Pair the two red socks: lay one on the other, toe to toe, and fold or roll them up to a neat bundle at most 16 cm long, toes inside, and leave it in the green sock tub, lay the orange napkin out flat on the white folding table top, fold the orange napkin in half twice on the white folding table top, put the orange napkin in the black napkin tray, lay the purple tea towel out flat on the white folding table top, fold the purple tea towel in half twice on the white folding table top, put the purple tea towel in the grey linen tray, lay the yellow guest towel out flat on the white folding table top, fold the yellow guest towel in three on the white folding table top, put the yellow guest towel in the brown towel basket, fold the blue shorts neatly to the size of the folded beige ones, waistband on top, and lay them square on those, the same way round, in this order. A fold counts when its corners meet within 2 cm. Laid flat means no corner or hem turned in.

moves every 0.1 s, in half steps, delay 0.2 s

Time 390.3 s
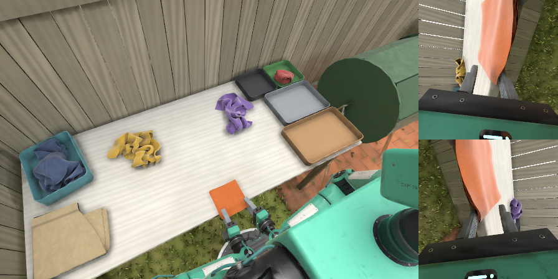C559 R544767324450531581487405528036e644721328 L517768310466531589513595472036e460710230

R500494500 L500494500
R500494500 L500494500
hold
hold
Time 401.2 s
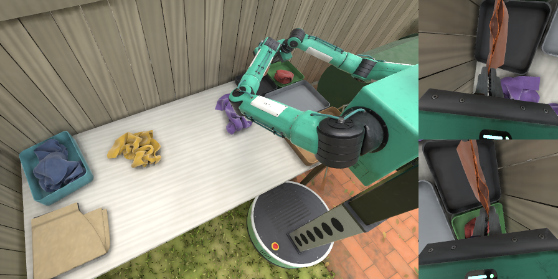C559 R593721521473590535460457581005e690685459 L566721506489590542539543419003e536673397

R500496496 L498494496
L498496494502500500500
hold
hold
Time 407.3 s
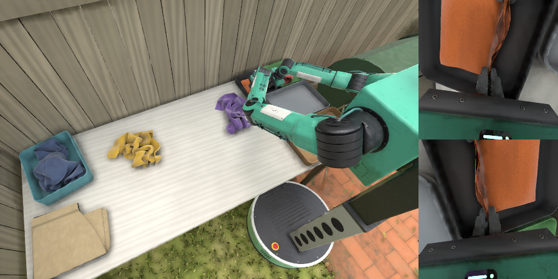C559 R597766513477594525459467585005e686698448 L570766500494594534541533415004e550688395

R500498498500500498514 L500504494498500500514
R500498498500500498508 L500504492498500500508
R500496496
R500494494500500500506 L502496496500500500505
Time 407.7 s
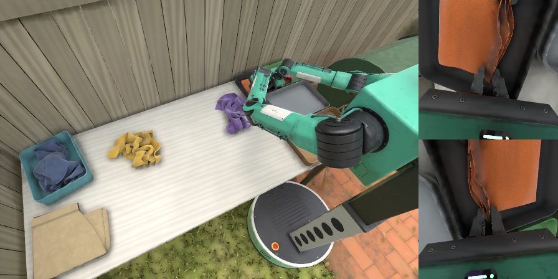C559 R597766513478594525458467585015e686698448 L570767500493594533541533415018e550688395

R502496494 L502494494
R504496494
R504492494498500500500 L500492494498500500500
R504490492 L502488492498500498500
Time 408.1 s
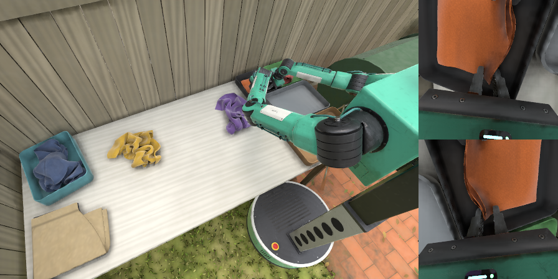C559 R597766512478594525458468585018e686699448 L570766499493594533541533415018e550688395

R504486492498500500500 L504486490498500498500
R504486490496500498503 L504488488496500498503
R502486492496500498500 L504486490
R502486492496500498500 L502484492498500498500
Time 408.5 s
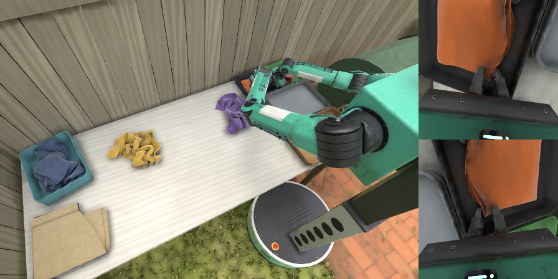C559 R598764511478595524458469585018e688699448 L571765498494595531542531414018e549688394

R502486490 L502486490496500498500
R502482490498500498505 L502482490496500498506
R502470492494500498500 L502470492494500498500
R502456494492500496505 L502456494492500498505
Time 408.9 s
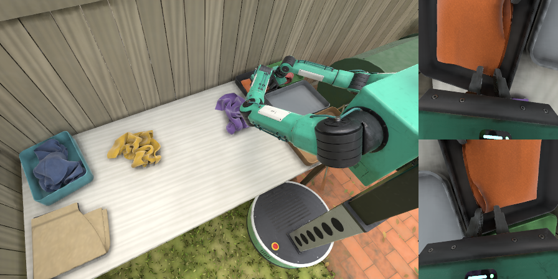C559 R598762510480596521458472586027e688698449 L571762497496596529542528414027e547688394

R502450494492500496500 L502450494492500496500
R502450496492500496505 L502450492492500496504e490474514
R500450494490500496500 L500450494492500496500
R500454494492500496500 L502452496492500496500
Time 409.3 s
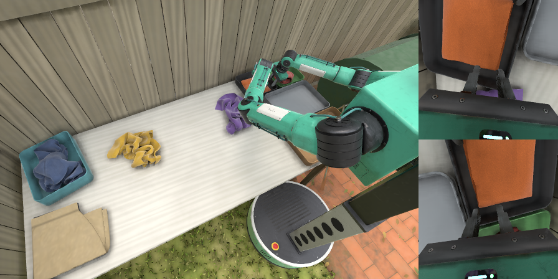C559 R599753509482597516457477588037e689696451 L572753496498597524543522412036e545685394

R500472496 L502470496
R502488498498500498500
L500498496
hold
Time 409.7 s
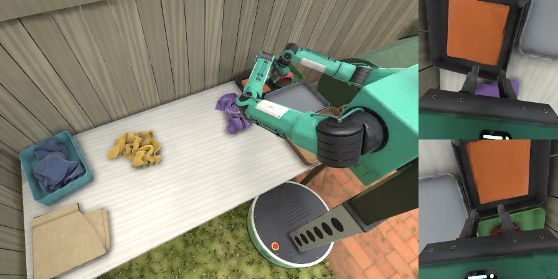C559 R599746508484598512457482588036e688692454 L572746495500598520543518412036e543681396

R500498494500502500505 L496496492500500500503
R496494482494512500500 L477484469
R495490468488524498500 L453472443
R491486458486530496500 L441466431500498498500
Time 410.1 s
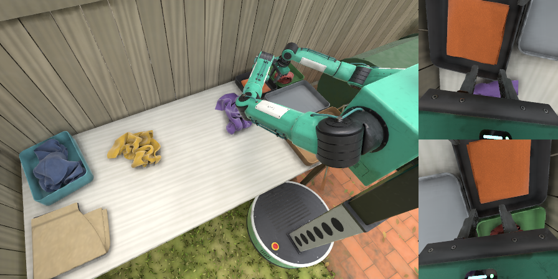C559 R599746508485598511458483589041e688692454 L571745494500598519543518411039e542681396

R489486456486530496500 L442464429500498498504
R489486460486530498500 L445464431
R493486462486530498504 L445466433498500500503
R493486462486530496500 L443464433
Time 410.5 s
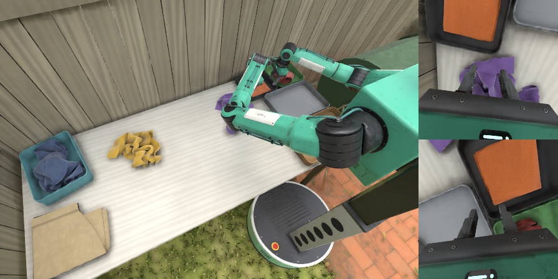C559 R597743500489599504478494597041e685694452 L559738480500598520544518412043e527682384

R491484462486530496504 L443460433
R491486462486530496500e482502494 L443460431
R493486462486530498500 L445462433500498500505
R493488462486532498500 L447466433e451476439
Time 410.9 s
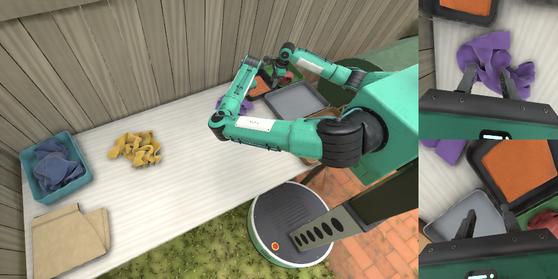C559 R595740492491600496501504600048e682696450 L547731466500598519544517412046e514680371

R493490460486532498503 L449466433
R493498460484528502500 L455472439
R489506458482526508500 L461480443500500498500
R489514456480526512500 L465484449500500496500
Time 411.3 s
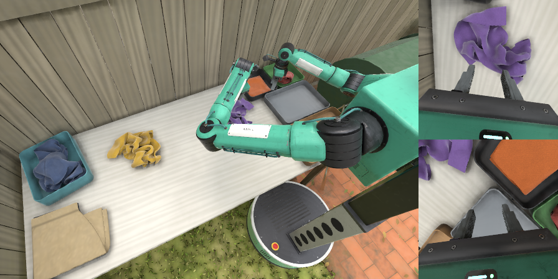C559 R593738484491599488524514596051e679698447 L536723452500598520545518412051e503676356

R487514458480526512500 L467484451500500496500
R489514458482526512500 L467484449502500498500
R489512458482526512505 L467484447502500498500
R489512458480528512500 L467484447502500496500
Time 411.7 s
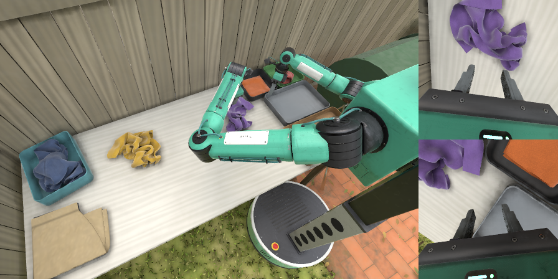C559 R590741475480595476540530587051e679704441 L528720441502598520545517412051e497672344

R489510462480526512500 L471486449
R489512462482526510500 L469486449500500498500
R489512462482526510500 L469486449500500496500
R489512460482526512500 L469486447
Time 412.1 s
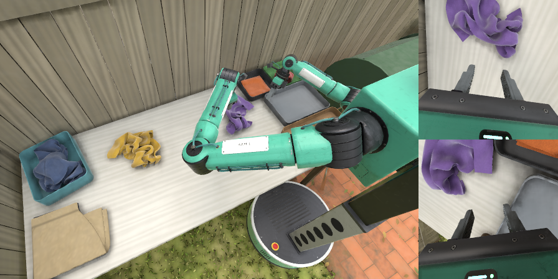C559 R587744466467589468553545572056e681711433 L521717430504598522546518413051e493668330

R489510460482526512500 L469484447502500498500
R491510460480528512500 L469484449502500498500
R489512460480526514500 L471486451500500496500
R481520464484520518500 L481490472500500498500
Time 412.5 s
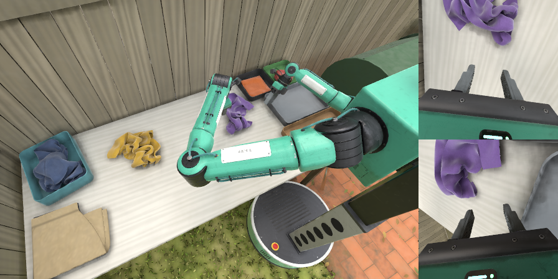C559 R584747458454581465561558553056e682717423 L513715419506597523546517413051e490662318

R471528467486516522500 L494496490
R467534469485514524500
R467534471485512524500 L504498500
R469534469487512526500
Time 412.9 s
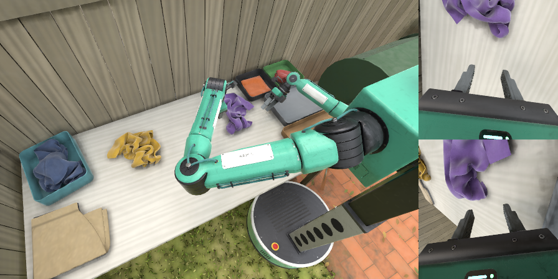C559 R579752450438569463559572536056e683722411 L510713414508597523546517413051e489658310

R473530471487512524500
R486518482492508514500
R498506494
hold
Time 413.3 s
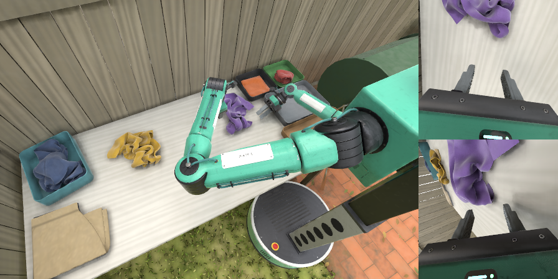C559 R572759445425554462548584524056e681725401 L510713414508597523546517413051e489658310

hold
hold
hold
hold
R504496500 L504498498
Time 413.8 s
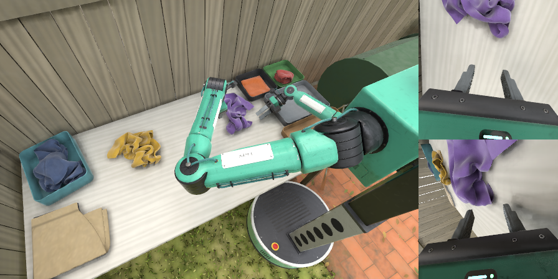C559 R572759445424553463548585523056e681725400 L510713414508597523546517413051e489658310

hold
R504498500500500502500
L504496500
R502498498
R518488500504494494500 L512502504504502502500
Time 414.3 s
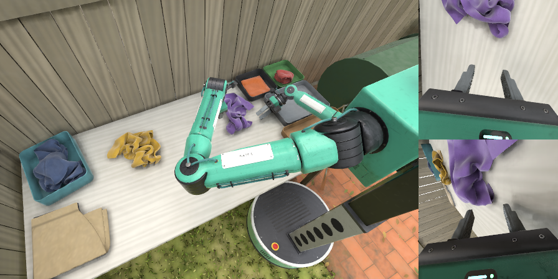C559 R572759445424553463548585523056e681725400 L510713414508597523546517413051e489658310

R546468505510486486500 L528512513510506506500
R570452514514480480500 L542518519514510510500
R576450516516476478500 L546518523514510512500
R578448516516476478500 L546520521514508512500
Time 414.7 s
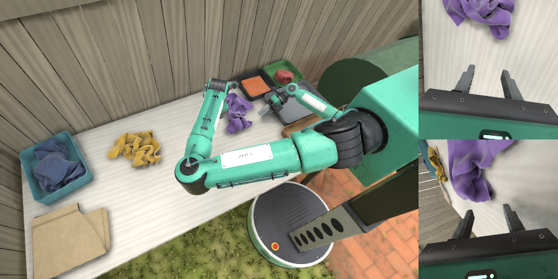C559 R576756445428558461550582528056e684725402 L512715416506596526544521413051e490659311

R578448514514476478500 L544522519514508512500
R580450512514476478500 L542522517516510512500
R580448514514476478500 L544520519516510512500
R572452512518476482503 L545522525514508510500
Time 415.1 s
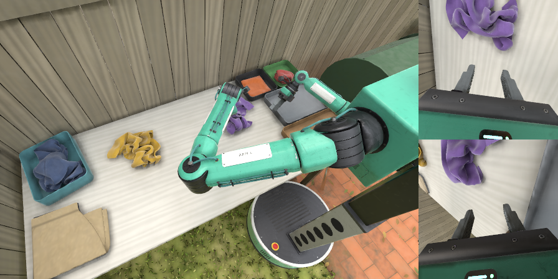C559 R592746448445573458556569546056e693723413 L521720420500594535536533413051e491664313

R556460507522476492500 L547526535514506508500
R546468503526476499495e543482531 L549530543516506508500
R542470501526478503500e545482529 L549530547518506508500
R540470501526478503500 L547528545516506506500e521542536
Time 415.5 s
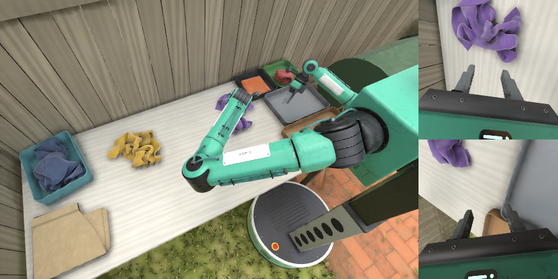C559 R606736451461584462554554564059e701719422 L530725426495589545527544415051e494671317

R540470501526478503500 L549528545516506506500e523540537
R540470501526478503500 L547528545516506506500
R542470501526478503500 L549528543518506506500
R540470503526478503503 L547528541516506506500
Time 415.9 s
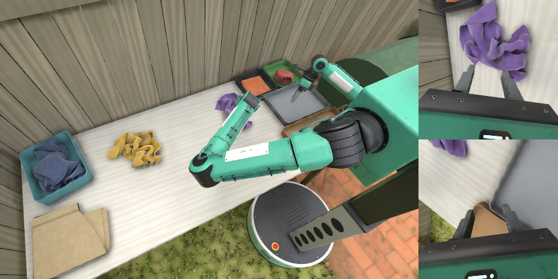C559 R615730451465590473541540582054e711715426 L540732436493583556521556420051e499680325

R540468503526478503500 L547528543516506506500
R540466503526478503497 L547526545516506506500
R540466503526478503500 L549524545516506506500
R540466503526478503496 L549524547518506506500
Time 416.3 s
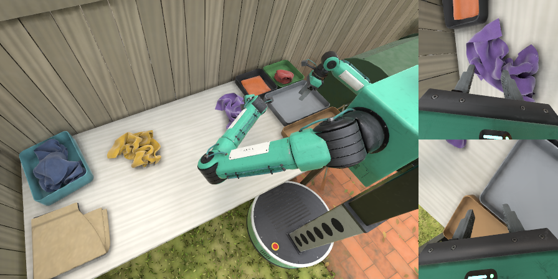C559 R623724452467593486526523594054e720711429 L550738446492575565515566426051e506690331

R540470503526480503506 L547526543518506508500
R530478501520484502500 L535534533514504506500
R514488498510492502500 L518540518510502502500
L502546508510500500500
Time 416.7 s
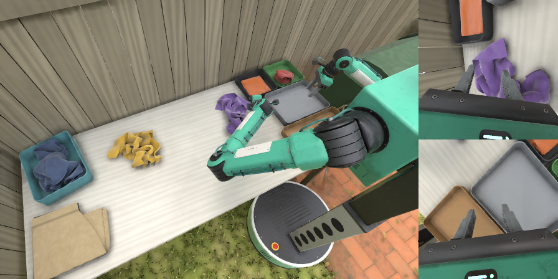C559 R632717453466594499510504599050e731706431 L560744456492566574508575434051e515699338

L498548506510500500500
L498548504508500502500
L500546506508500502500
L502538504506500500500
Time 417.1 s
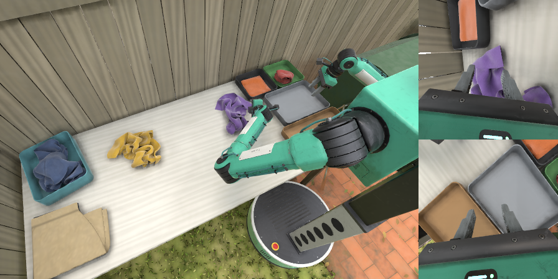C559 R633716453465594502507500600050e733705431 L562754460492561579506579439051e521705337

hold
L500502498
hold
hold
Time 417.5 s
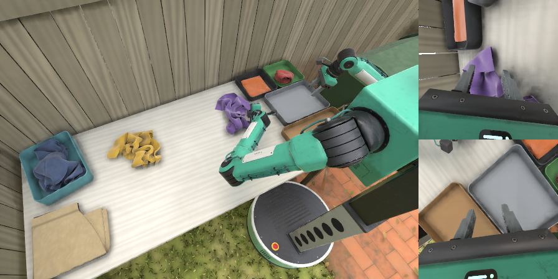C559 R633716453465594502507500600050e733705431 L562762461491558581506582443051e525709336

hold
hold
R500500500 L498498498
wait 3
L500500504
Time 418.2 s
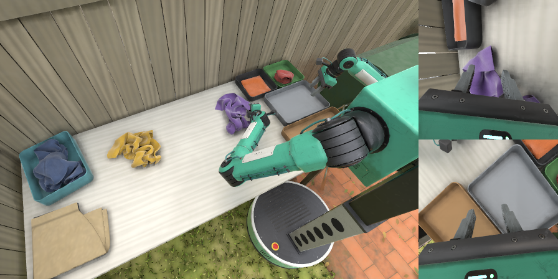C559 R633716454465594502507500600050e733705431 L562762461491558581506582443051e525709336

L500504510
R500498498 L500506514
L498506512
L498502512
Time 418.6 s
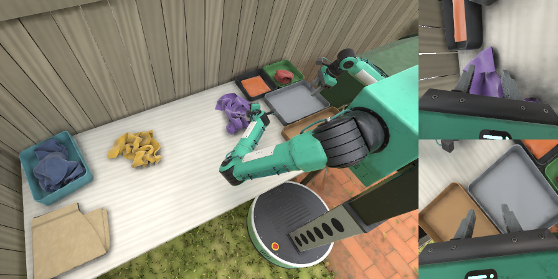C559 R633716453465594502507500600050e733705431 L562763463491558581506582443051e526709337

L498500512
L500498512
L500498512
L500498512
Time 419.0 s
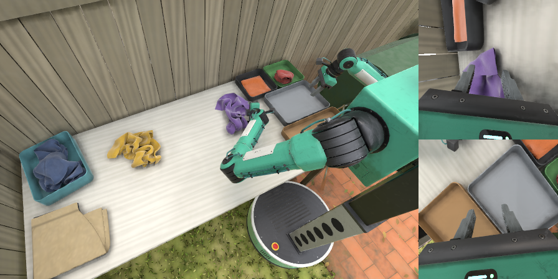C559 R633716454465594502507500600050e733705431 L561763466491558581506582443051e527709339

L498498512
hold
L500496500
hold
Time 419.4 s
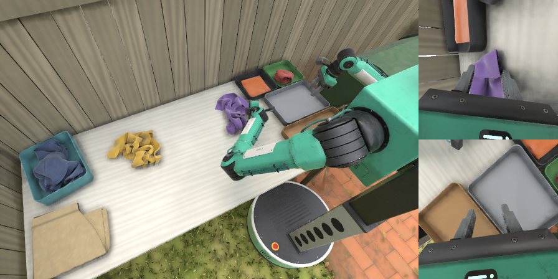C559 R633716454465594502507500600050e733705431 L561763469491558581506582443051e527709342

L500498498
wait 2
L500498498500500500492
L500500496500500500485
hold
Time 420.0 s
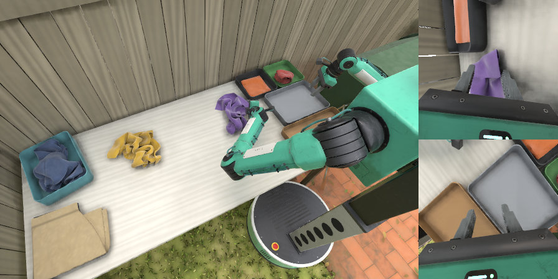C559 R633716454465594502507500600050e733705431 L561763469491558581506582443051e527709342

L502500494500500500490
L502500494
L502502494502500500490
L500502494
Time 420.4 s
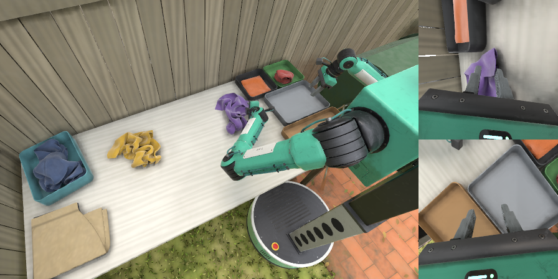C559 R633716454465594502507500600050e733705431 L561764468491558581506582442026e527709342

L500502494500500500495
L500498494
L500498496500500500497
L500500496
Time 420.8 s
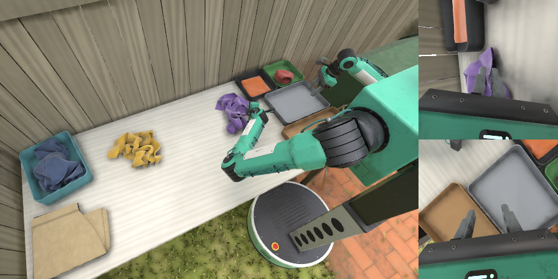C559 R633716453465594502507500600050e733705431 L561764467491557581506582443011e528709341

L500500496500500500495
hold
L500498496
hold
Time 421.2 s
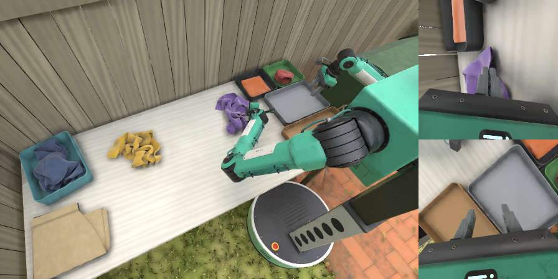C559 R633716454465594502507500600050e733705431 L561765467491558581506582443002e527709340

hold
L502496498
hold
L500496498
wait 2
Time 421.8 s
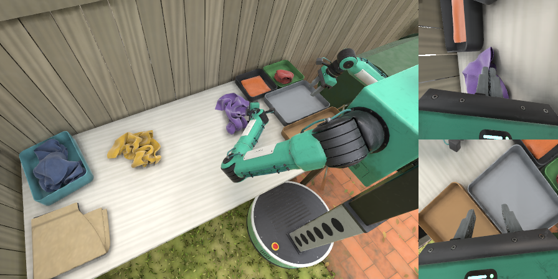C559 R633716454465594502507500600050e733705431 L561764466491558581506582443002e527709340

hold
L498480494494498494500
L498464492488498490500
L498456490484500488500
L498456488482500486500
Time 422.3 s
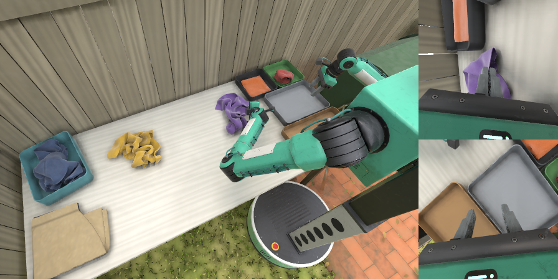C559 R633716454465594502507500600050e733705431 L561762466492560580509580441002e526708340

L498458486482500486500
L500458486484500486500
L500454488484500486500e468460519
L500456490484500488500
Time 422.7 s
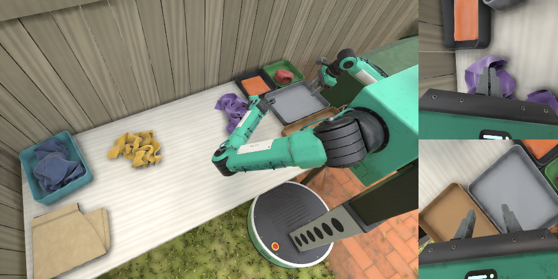C559 R633716454465594502507500600050e733705431 L561753463499570572516571431002e518701343

L500472494490500492500
L500490496
hold
hold
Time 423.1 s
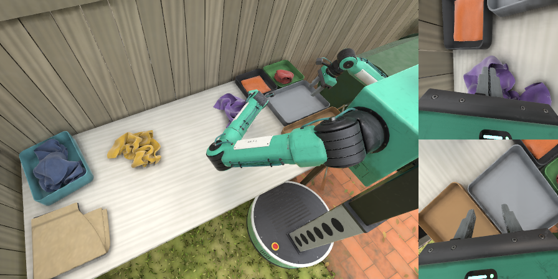C559 R633716454465594502507500600050e733705431 L561746462504576565522563426002e512694346

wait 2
L500494498
R502494496500496502500 L496468492498498498500
R504488494500490506500 L490438488498496496500
R508486492500488508500 L488422486498494496500
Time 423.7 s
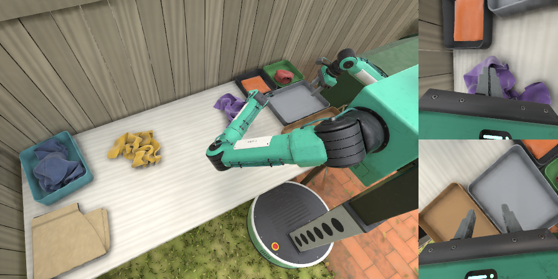C559 R633716453465594502506500600050e733705431 L560745462504576565522563425002e512694346

R508486492500488508500 L488420486496494496500
R508486492500488508500 L492420486496494494500
R508486494500488508500 L492420486496494494500
R508488492500488508500 L490420484498496496500
